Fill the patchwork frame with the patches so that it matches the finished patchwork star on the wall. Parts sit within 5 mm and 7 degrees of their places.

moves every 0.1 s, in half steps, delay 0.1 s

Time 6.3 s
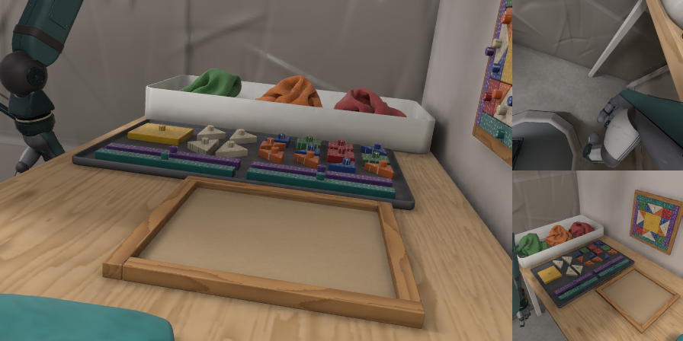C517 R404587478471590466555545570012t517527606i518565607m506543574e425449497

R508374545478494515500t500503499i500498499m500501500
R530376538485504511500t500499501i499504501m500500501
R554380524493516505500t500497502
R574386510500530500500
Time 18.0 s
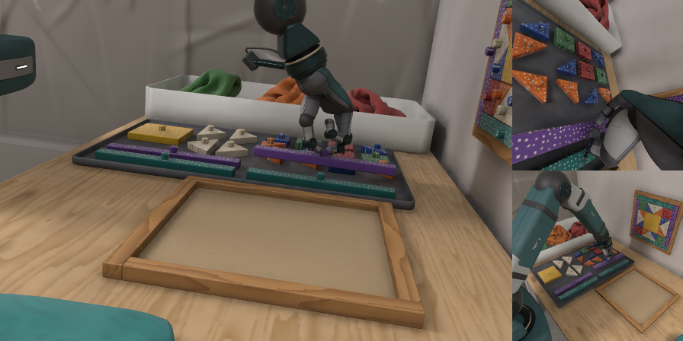C517 R534550447503596472585512551001t518534606i518558608m506544567e449431436

R490462464503512500500
R476460425509528502500
R464472387513544504500
R452478368516552503500
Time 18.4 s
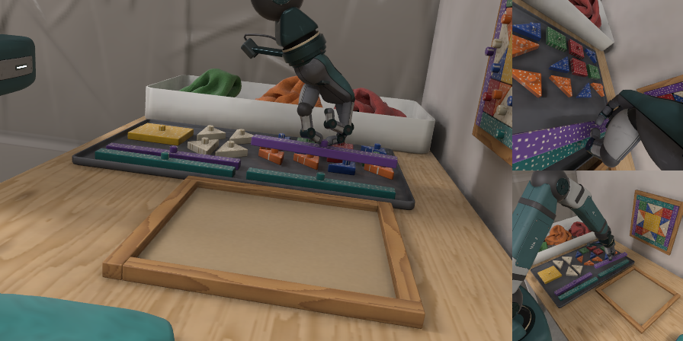C517 R532545442502596473588511546001t518534606i518558608m506544567e445427432

R442478364516554503500
R433482365517556502500
R431490365516558501500
R422498368516558501500
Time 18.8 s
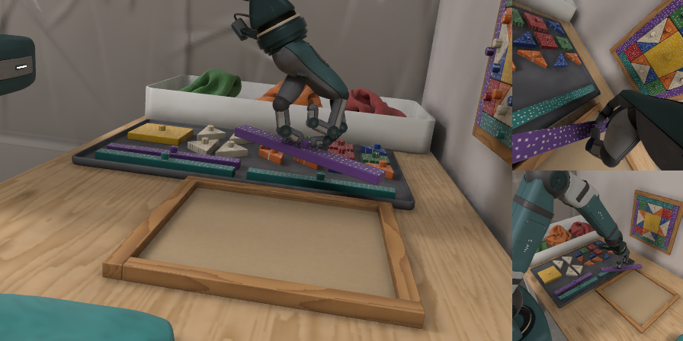C517 R520540414492599487599509507001t518534606i518558608m506544567e436420422

R416504376516558501500
R418514388516556501500
R428526406513548498500
R456542441507530498500
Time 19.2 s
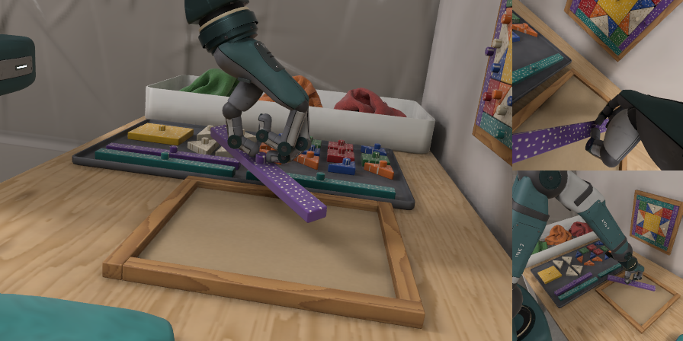C517 R505540391490599503594511468001t518534606i518558608m506544567e429417413

R482554475
R498550496
R501534501
R502522504500498500500t500501500i501496498
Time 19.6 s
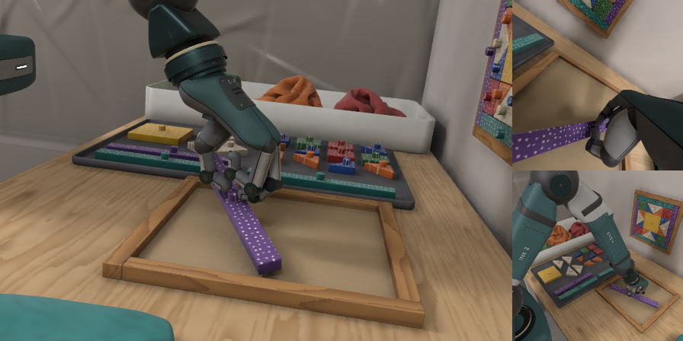C517 R500550384491599508589512456001t518534606i518558608m506544567e433420408

R503520508
R506520508500496500500
R505520507i500498498
R503514506m500500501
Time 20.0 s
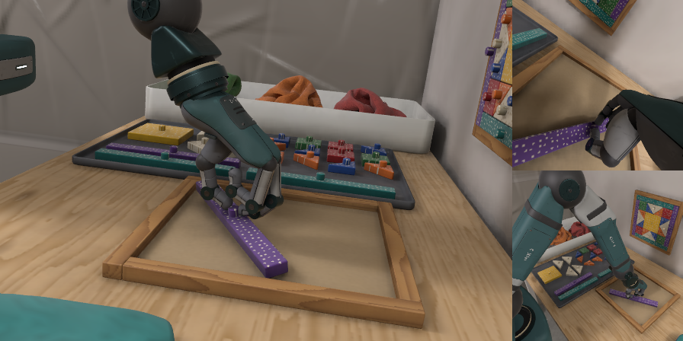C517 R500554386491599508590512458002t518533607i519557608m506544567e436423407

hold
R500502500
hold
hold
R497498506500498500500
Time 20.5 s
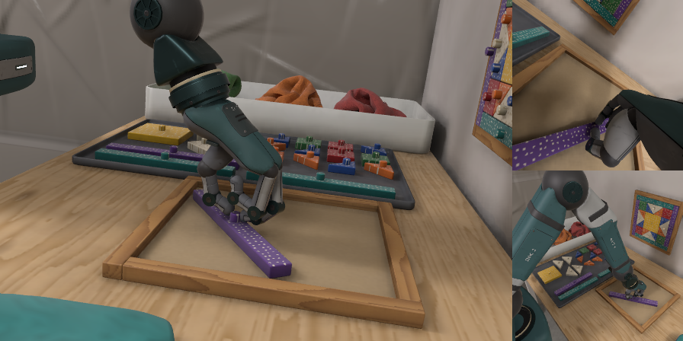C517 R501556386491599508590512458001t518534606i518557608m506544567e437424407

R495494512t499500500
R489496515m500500501
R483498509m500499502
R479500503i500498500
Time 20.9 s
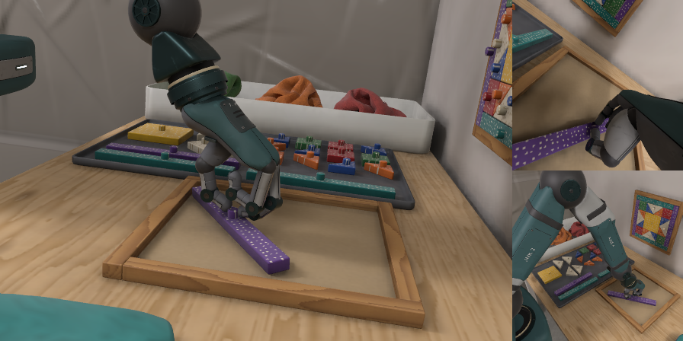C517 R500555388491599508591511459002t517533607i518557607m506544568e436423408

R476500497500502500500i500499500
R474500496500504500500m500500501
R476498494500504500500
R474500496
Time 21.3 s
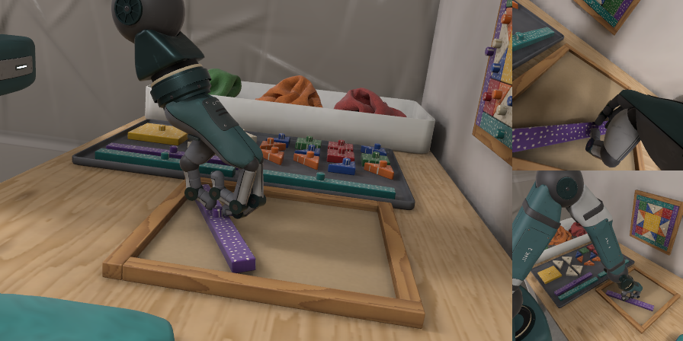C517 R496555388491599508590511458001t517533606i518557608m506543569e434421408

R479500497500502500500i500498499m500500501
R486500498
hold
hold
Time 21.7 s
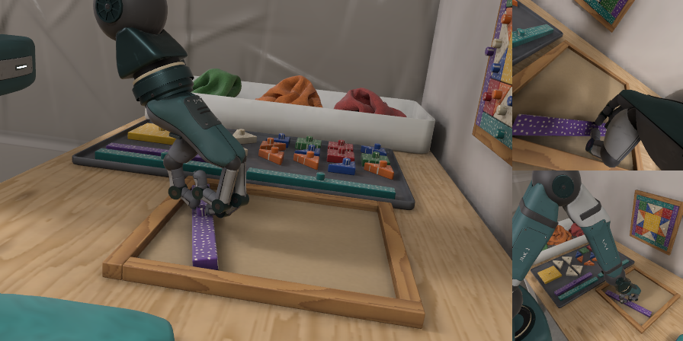C517 R491555387491599508589511456001t517533606i518557608m507543570e433420408

hold
R497500500
R493500502
R485500502500502500500
R479498503
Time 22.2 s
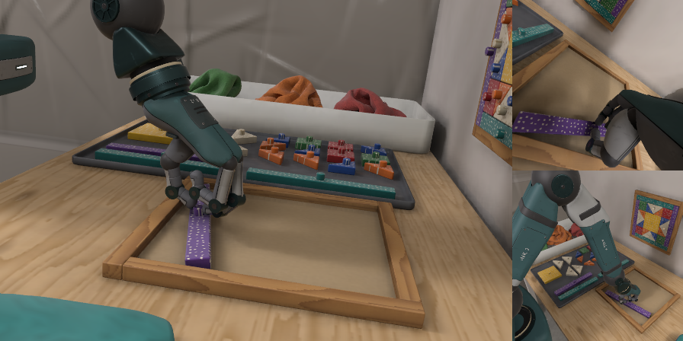C517 R490555387491599508589511456001t517533607i518557608m507543570e432420408

R479500503500502500500
R480500501
R484502499501502501500
R487502496
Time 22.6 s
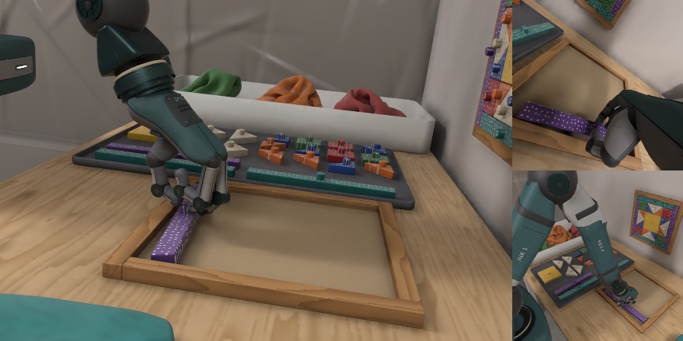C517 R485555388491599508589511455001t517533607i518557608m507543570e431419408

R493504496500502500500
R497506497
hold
hold
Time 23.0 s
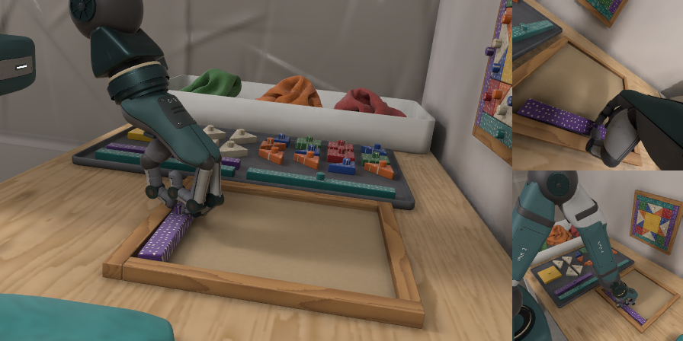C517 R484556387491599508588511454001t517534606i519557608m507543570e430419407

R497502500
hold
Rt501502499
R499498499t501503499i501497499m500501499
